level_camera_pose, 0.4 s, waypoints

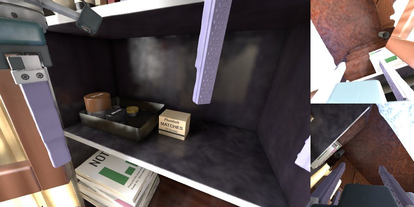R 66 40 92, -4 100 1, 32 2 -95, 80. L -145 111 151, 2 100 0, -73 2 68, 80. Camera 286, 0 36 93, 100 0 0
R517510273496600501532502405080 L464528288502600500427502568080

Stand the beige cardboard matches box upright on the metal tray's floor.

R517520273 L464538288
